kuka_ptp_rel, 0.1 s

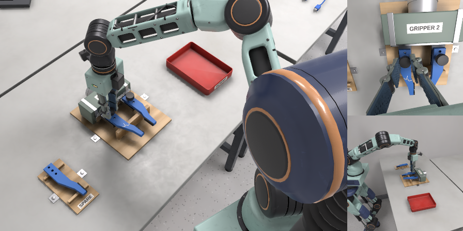R joints 24 58 64 92 -56 67 -156, 547 155 940, 0 0 -100, 50 -87 0, 24. Torso joints 384. Base. Camera -110 397 1845, 48 -35 -81, -53 -84 5

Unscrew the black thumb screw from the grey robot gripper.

PTP_REL {A1 -0.10, A2 0.05, A3 -0.06, A4 -0.12, A5 0.01, A6 0.04, A7 -0.02}
GRIP(15.1)
